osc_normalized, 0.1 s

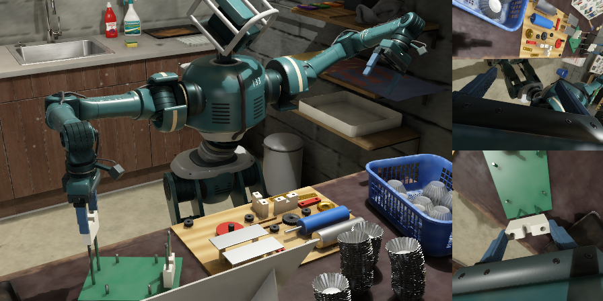R 419 -539 187, 0 1 -100, 90 -44 0, 75. L 264 420 346, 10 -61 -79, -2 -79 61, 110. Base. Camera 1522 -715 851, -82 39 -42, 43 90 0

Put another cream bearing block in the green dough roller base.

[0.000, -0.001, -0.015, 0.000, 0.000, 0.000, -0.20, 0.000, 0.000, 0.000, 0.000, 0.000, 0.000, -1.00, 0.000, 0.000, 0.000]
